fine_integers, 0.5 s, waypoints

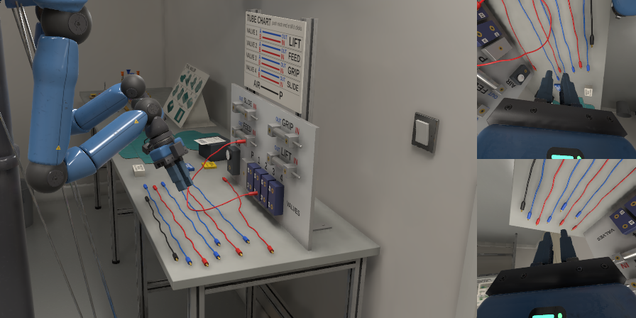R 363 -200 184, 37 -31 -88, 79 61 11, 18. L 373 127 211, 41 21 -89, -83 49 -26, 18. Base. Camera -19 -1608 734, 34 89 -31, 94 -35 2
36318,-19984,18351,11993,23644,-1579,1849,37256,12741,21050,-13819,22787,-402,1849,0,0,0

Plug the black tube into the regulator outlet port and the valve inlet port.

31493,-26343,16081,19507,19877,-2598,1849,32520,14668,16238,-19834,19516,-502,1849,-11,-2,0
